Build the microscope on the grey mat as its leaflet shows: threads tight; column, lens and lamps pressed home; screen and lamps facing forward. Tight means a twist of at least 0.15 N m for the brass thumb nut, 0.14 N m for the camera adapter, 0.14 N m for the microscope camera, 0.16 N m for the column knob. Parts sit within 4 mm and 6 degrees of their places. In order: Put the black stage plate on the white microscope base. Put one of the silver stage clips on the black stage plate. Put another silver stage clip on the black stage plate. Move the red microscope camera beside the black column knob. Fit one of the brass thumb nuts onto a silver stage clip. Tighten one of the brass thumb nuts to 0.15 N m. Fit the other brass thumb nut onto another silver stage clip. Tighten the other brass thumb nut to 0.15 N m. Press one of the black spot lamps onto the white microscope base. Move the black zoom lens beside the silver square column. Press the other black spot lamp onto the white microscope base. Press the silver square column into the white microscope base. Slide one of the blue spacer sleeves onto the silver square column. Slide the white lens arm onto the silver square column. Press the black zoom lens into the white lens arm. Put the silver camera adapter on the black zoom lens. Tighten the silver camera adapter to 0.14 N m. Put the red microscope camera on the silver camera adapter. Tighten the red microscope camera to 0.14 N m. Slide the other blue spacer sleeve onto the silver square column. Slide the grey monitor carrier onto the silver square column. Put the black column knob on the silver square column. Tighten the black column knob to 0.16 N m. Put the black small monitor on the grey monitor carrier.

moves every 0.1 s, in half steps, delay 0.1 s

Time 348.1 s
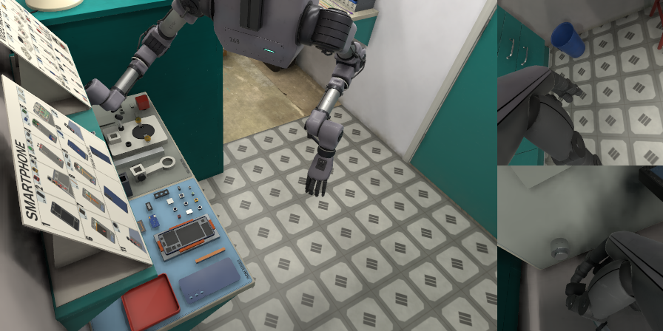C547 R325725530410507542485588454006t516532624i522561626m505545562r488543556l472541551e419679578 L579758473524594525549466580096t515512623i526395624m505394625r484394622l460398603e606669547

R521510532534504487500t502517494i498482493
R522510531532506484500t503520493i498480492
R525512532532506479500t503517494i498483493
R526514529531506478500t504519494i498480492
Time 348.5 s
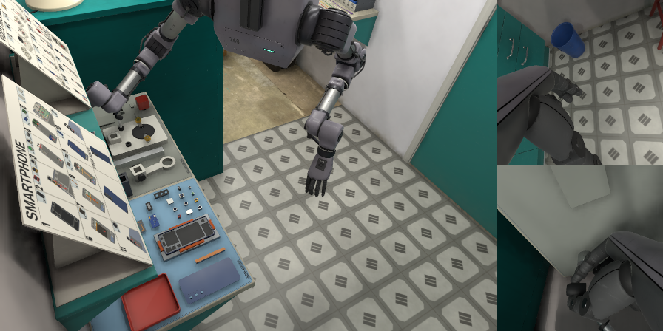C547 R330728537412507546496598479005t514533624i522560626m505545562r488543556l472541551e421681577 L579758473524594525549466580096t515512623i526395624m505394625r484394622l460398603e606669547

R526516529527504475500t505522492i498477490
R527518526526504473500t505524490i498475488
R524516526524504473500t506527489i498473487
R515510514513502483500
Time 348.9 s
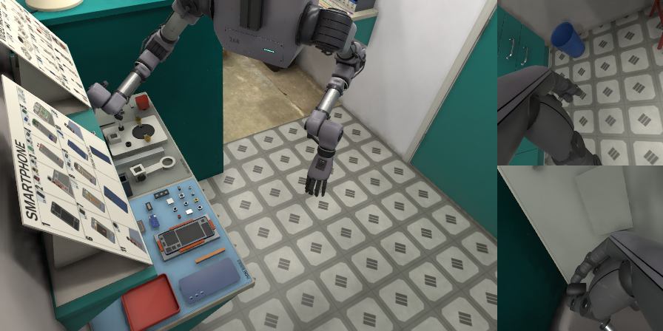C547 R336732543415514550515599498004t513533624i522560626m505545562r488543556l472541551e421682575 L580758473524594525549466580096t515512623i526395624m505394625r484394622l460398603e606669547

hold
Rt507523491i498476489
R500500500t506515495i499483493r500500499
R501502502501500497500t506511497i499487495
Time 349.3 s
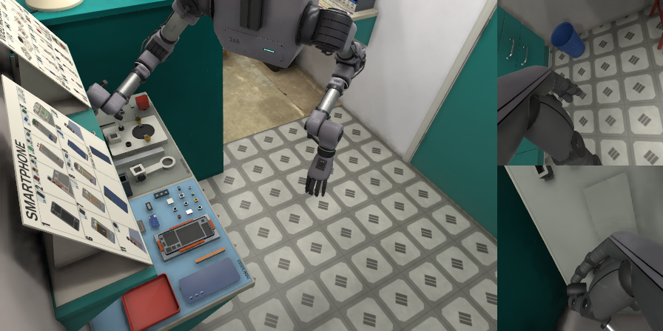C547 R337732544415515551517599500005t514533624i522560626m505545562r488543556l472541551e421682575 L579758473524594525549466580096t515512623i526395624m505394625r484394622l460398603e606669547

R510506510508500486500
R522512518517500474500
R525514520522498469500t503513496
R524514521519496468500t503517495i499485494r500500501
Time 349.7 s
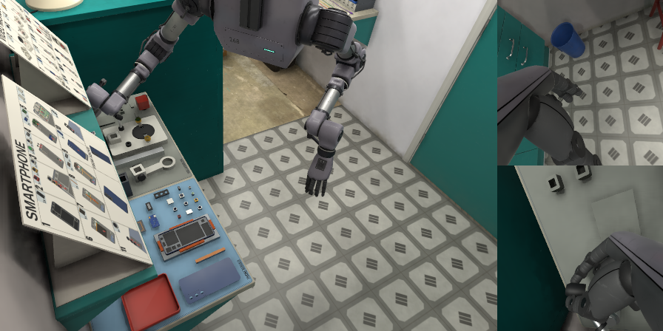C547 R340735547418523552533594511006t516531624i522560625m505545562r488543555l472541551e421683574 L579758473524594525549466580096t515512623i526395624m505394625r484394622l460398603e606669547

R522514522517494465500t503519494i499482493
R519512521517494465500t503522492i498479491
R518508520515494466500t504524491i498477490
R517508518512492465500t505527490i498474488
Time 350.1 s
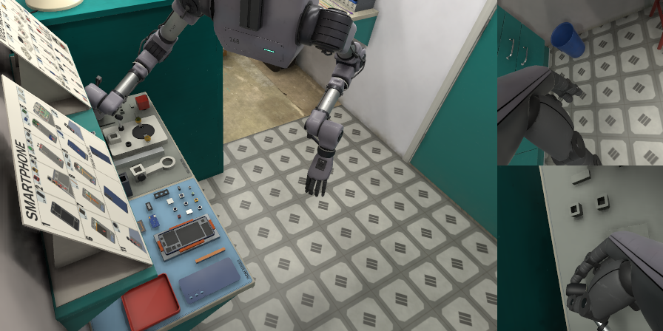C547 R345738552423537552554580524005t514532624i522560625m505545562r488543556l472541551e420682574 L580758473524594525549466580096t515512623i526395624m505394625r484394622l460398603e606669547

R514506520512490465500t506528489i498473487
R511506519511490466500
R510504517508488466500
R508504518508488466500
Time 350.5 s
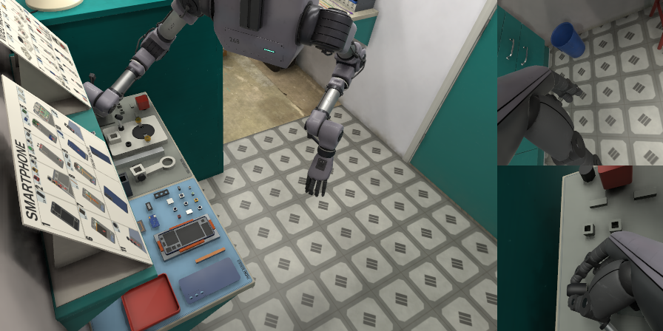C547 R348740555430553548571561535005t513533624i522560625m505545562r488543556l472541551e417679575 L580758473524594525549466580096t515512623i526395624m505394625r484394622l460398603e606669547

R506502519508488466500
R504502519505486465500
R503500517502486464500
R504500519501486465500
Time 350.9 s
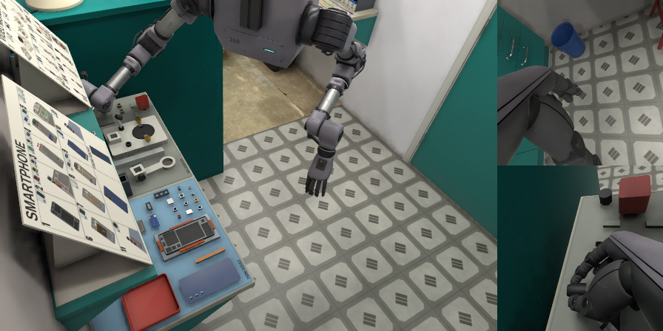C547 R350741559441568544580540546005t513533624i522560625m505545562r488543556l472541551e414676575 L579758473524594525549466580096t515512623i526395624m505394625r484394622l460398603e606669547

R501498518501484465500
R499500519499486466500
R497502518497486467500
R495508519495484468500t507520493i498480491
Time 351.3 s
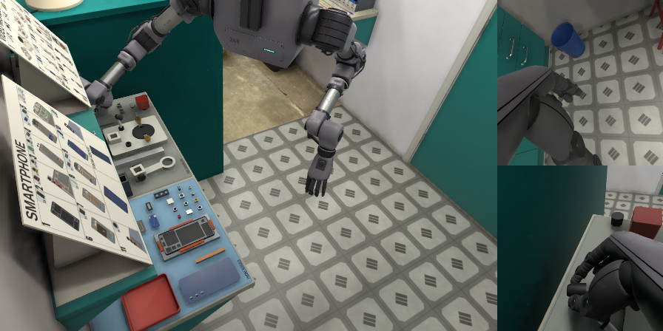C547 R351742563456582537581519555005t513533624i522560625m505545562r488543556l472541551e410672576 L579758473524594525549466580096t515512623i526395624m505394625r484394622l460398603e606669547

R497522511496488477500t507512496i499487495r500500499
R500532504498494489500
R502522499501498497500t505514496i499486495
Rt503518494i499483493
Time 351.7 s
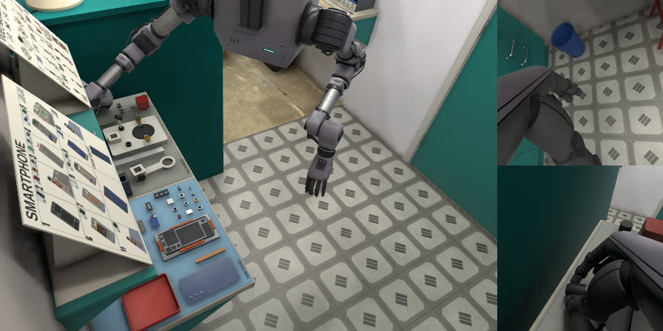C547 R351747565463587534580511559006t517531624i522560626m505545562r488543555l472541551e411675572 L580758473524594525549466580096t515512623i526395624m505394625r484394622l460398603e606669547

R498500501t502514496i499487495
Rt502514496
hold
R500504500t502514496
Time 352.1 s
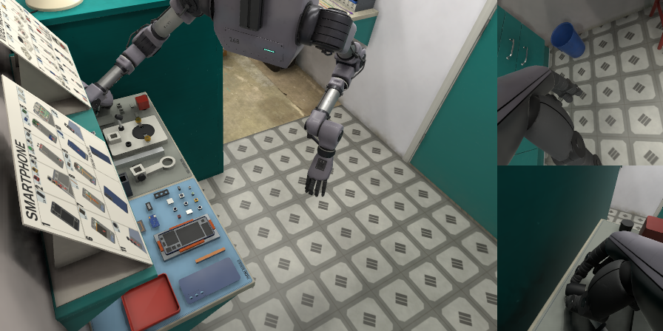C547 R350747565463587534580511559006t516531624i522560625m505545562r488543555l472541551e411676572 L580758473524594525549466580096t515512623i526395624m505394625r484394622l460398603e606669547

R500508500
R500510500
R499510498
R500500500
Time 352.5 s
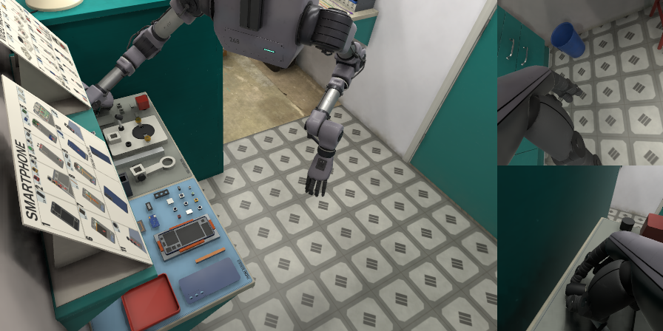C547 R350748565463586534580511559006t516532624i522560625m505545562r488543555l472541551e412677571 L579758473524594525549466580096t515512623i526395624m505394625r484394622l460398603e606669547

Rt503516495i499484494r500500501
Rt502516495
hold
hold
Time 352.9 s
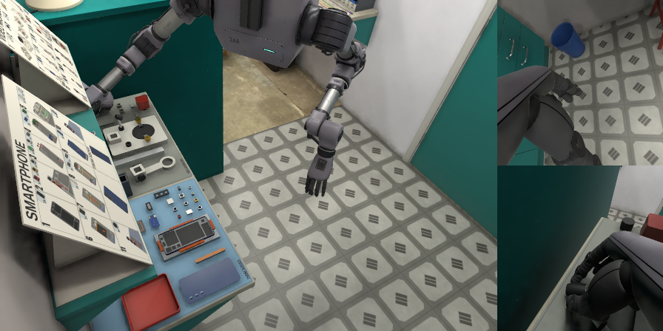C547 R350748565463586534580511559006t515532624i522560625m505545562r488543556l472541551e412677571 L579758473524594525549466580096t515512623i526395624m505394625r484394622l460398603e606669547

hold
Ri499485494
R501500497t501507498i499493498
R501498497t500499500i500500501
Ri500501500
Rt500499500
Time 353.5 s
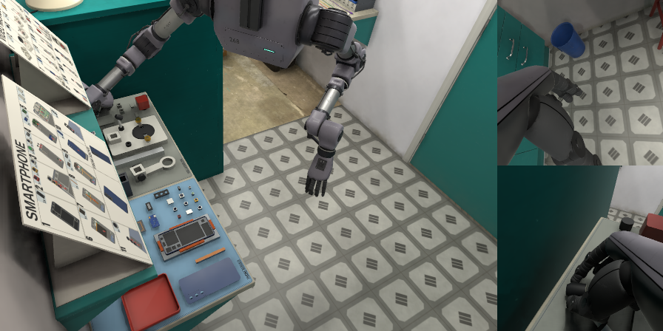C547 R350748565463586534580511559008t515530624i522562626m505545562r488543556l472541551e412677571 L580758473524594525549466580096t515512623i526395624m505394625r484394622l460398603e606669547

R500498500t500499500i500500499
R502494499t500499500i500501500
R505490497t501495500i501506500m500500501r500500501l500500501
R508484493t501494500i501507500m500499506r500498505l500499504
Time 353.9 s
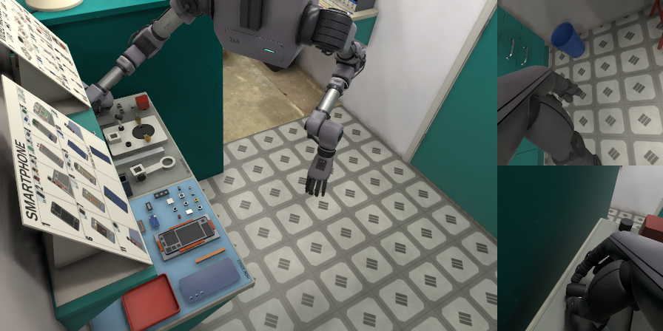C547 R351747564463587534580511559011t515528624i522564626m505545562r488543556l472541551e411676572 L579758473524594525549466580096t515512623i526395624m505394625r484394622l460398603e606669547

R509480492t500495500m500500507r500499505l501497505
R509478492i500502500m500500506r500499505l501498506
R504486495m500500506r500499505l500498505
Rm500499505r500499504
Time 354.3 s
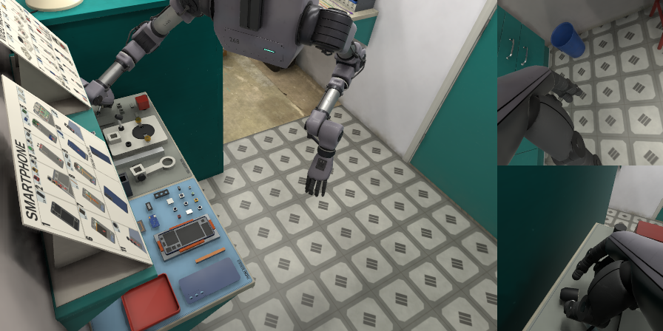C547 R353743563463586534580511560018t515524624i522569626m505544570r489541562l473538558e410673576 L579758473524594525549466580096t515512623i526395624m505394625r484394622l460398603e606669547

Rr500499503
hold
Rt500499500i500502500r500500501
R499492505501504506500t500497500i500504500r500500501
R497486511503510514500
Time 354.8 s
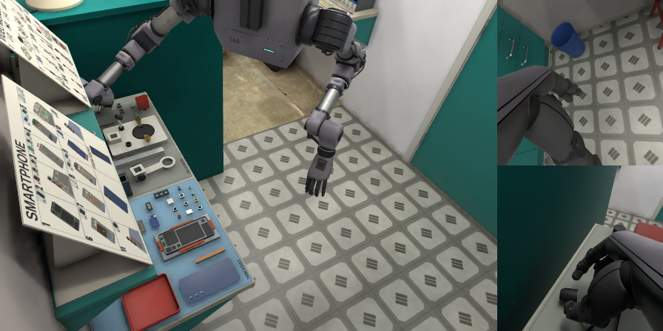C547 R353743563463586534580511559019t515523624i522570626m505543574r489540566l473537559e410672576 L580758473524594525549466580096t515512623i526395624m505394625r484394622l460398603e606669547

R498486517508514523500
R499490519510518529500
R499494519508518530500
R498494520507518533500
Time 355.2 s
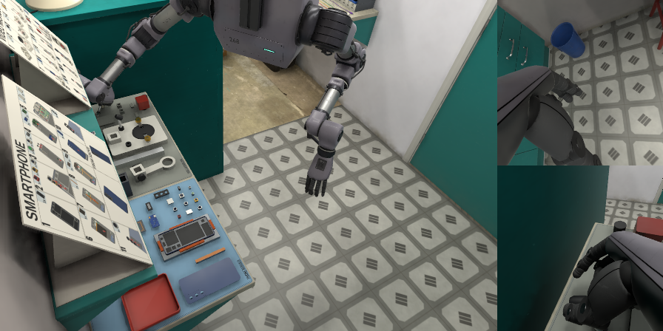C547 R352739567452576544583523551023t515521624i523573626m505543574r489540566l473537559e410670580 L580758473524594525549466580096t515512623i526395624m505394625r484394622l460398603e606669547

R498496520507518533500
R498496517506518534500
R501498513505518532500
R501496513505516532500
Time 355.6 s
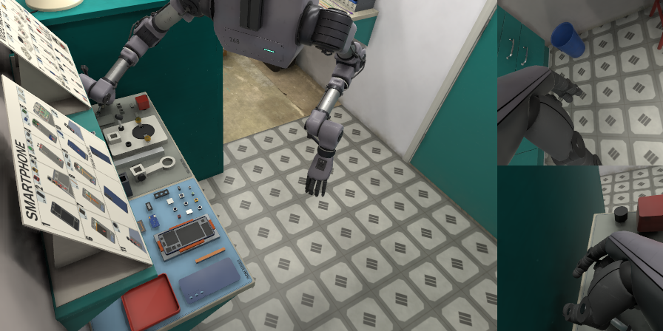C547 R351738571442560554581542541023t515521624i523573626m505543574r489540566l473537559e412670582 L580758473524594525549466580096t515512623i526395624m505394625r484394622l460398603e606669547

R501496513503516533500
R500498512501516534500
R499498510499516535500
R501496509499516535500
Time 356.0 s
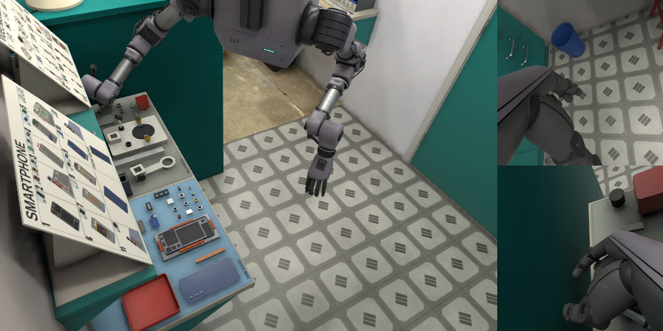C547 R351737574436543563573561532023t515521624i523573626m505543574r489540566l473537559e414671584 L579758473524594525549466580096t515512623i526395624m505394625r484394622l460398603e606669547

R501494509498516533500
R500496507497514534500
R500496504495514535500
R502496503494514534500
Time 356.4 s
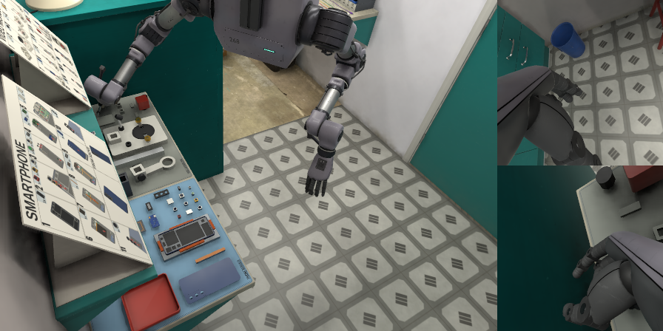C547 R351735576434528570557579522023t515521624i523573626m505543574r489540566l473537559e416671587 L579758473524594525549466580096t515512623i526395624m505394625r484394622l460398603e606669547

R498496501491514533500
R497496499491514533500
R499496498489512534500
R500496496489512534500
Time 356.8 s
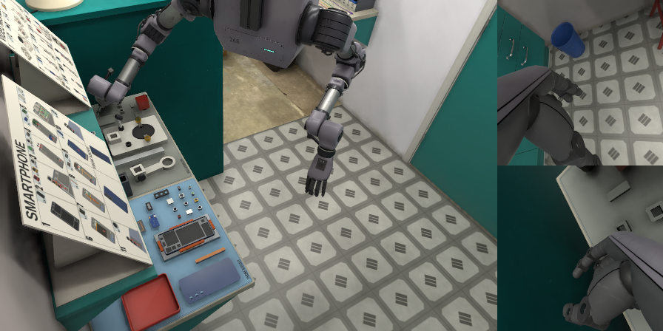C547 R350734576437516576537592512023t515521624i523573626m505543574r489540566l473537559e417670588 L579758473524594525549466580096t515512623i526395624m505394625r484394622l460398603e606669547

R499496494487512533500
R497496490484512532500
R496494489483512531500
R495494487483512531500
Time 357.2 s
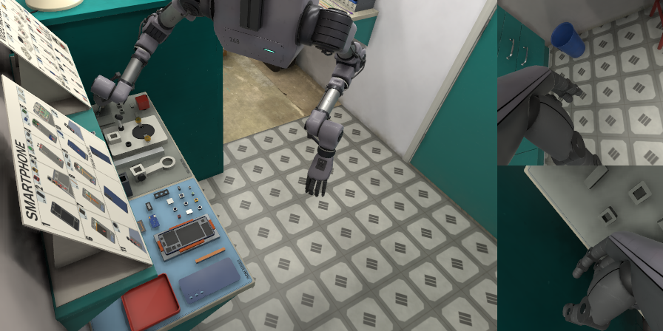C547 R350732575441509581513599499023t515521624i523573626m505543574r489540566l473537559e418669590 L579758473524594525549466580096t515512623i526395624m505394625r484394622l460398603e606669547

R494494485483510531500
R496494484482510529500
R496496481479510528500
R493496479476512527500
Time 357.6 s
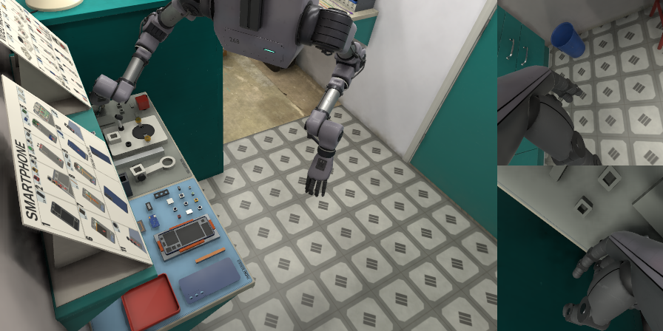C547 R349731572447508584490598485023t515521624i523573626m505543574r489540566l473537559e418669591 L580758473524594525549466580096t515512623i526395624m505394625r484394622l460398603e606669547

R493494476474512527500
R493494476475510526500
R493496476474510524500
R494498473473510522500
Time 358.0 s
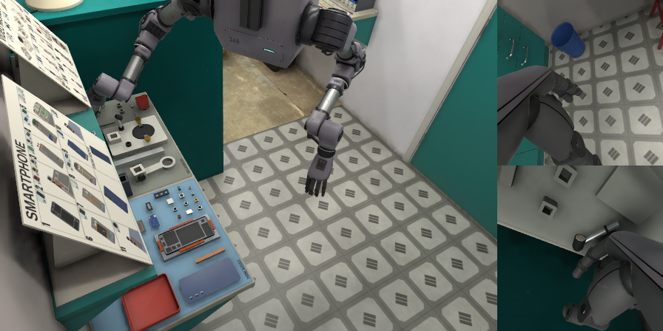C547 R348730567452514587469589468023t515521624i523573626m505543574r489540566l473537559e417667592 L579758473524594525549466580096t515512623i526395624m505394625r484394622l460398603e606669547

R491496473473510522500
R491496473471512521500
R492498470470512520500
R492498470470512520500
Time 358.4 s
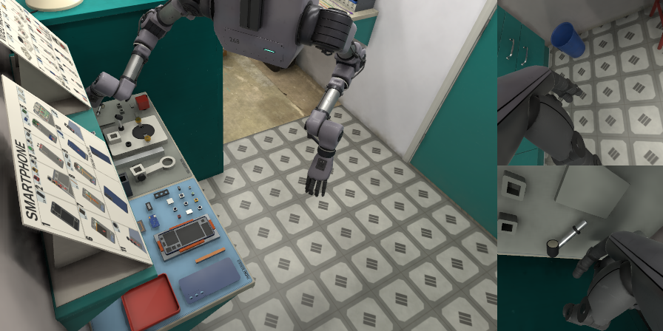C547 R346730561457525586452574454023t515521624i523573626m505543574r489540566l473537559e416666592 L579758473524594525549466580096t515512623i526395624m505394625r484394622l460398603e606669547

R492498470469512518500
R491498473470512515500
R490500471468512516500
R492502470467512514500
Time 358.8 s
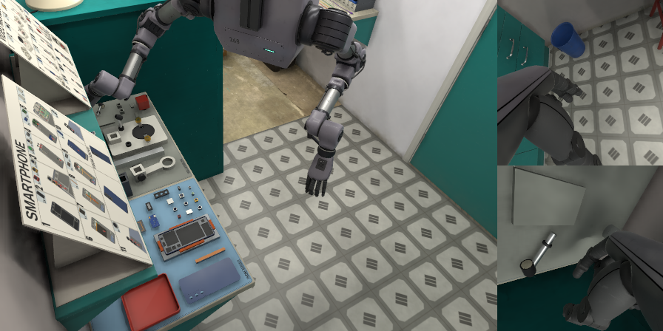C547 R345730554461540583438555444023t515521624i523573626m505543574r489540566l473537559e415665592 L579758473524594525549466580096t515512623i526395624m505394625r484394622l460398603e606669547

R495502471469512513500
R493502472468514512500
R490502471467516510500
R489502472467516510500
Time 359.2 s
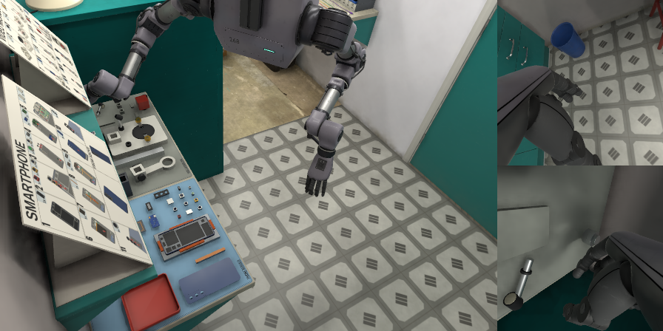C547 R343731547464556575427534440023t515521624i523573626m505543574r489540566l473537559e414664591 L580758473524594525549466580096t515512623i526395624m505394625r484394622l460398603e606669547

R491504475467514510500
R493504476469514506500
R497504486481510504500
hold
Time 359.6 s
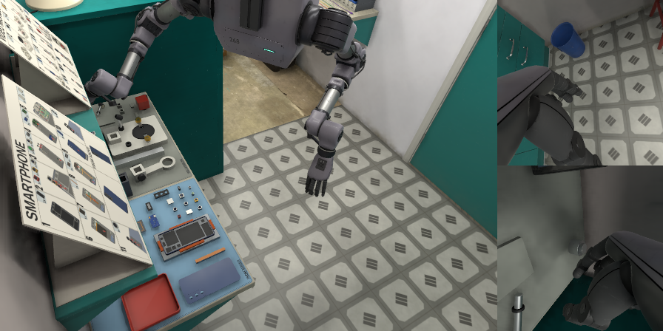C547 R342732541468570564419515443023t515521624i523573626m505543574r489540566l473537559e414664591 L580758473524594525549466580096t515512623i526395624m505394625r484394622l460398603e606669547

hold
hold
R495502491486506503500
R492504482472514504500
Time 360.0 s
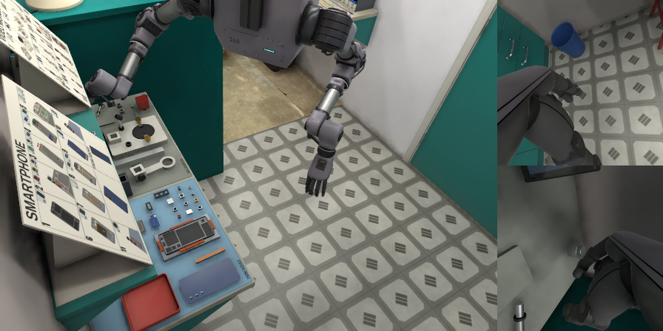C547 R342733541469571563418514444023t515521624i523573626m505543574r489540566l473537559e414664591 L579758473524594525549466580096t515512623i526395624m505394625r484394622l460398603e606669547

R490506478468518505500
R490506478465518504500
R491508480465518504500
R490508483467518503500
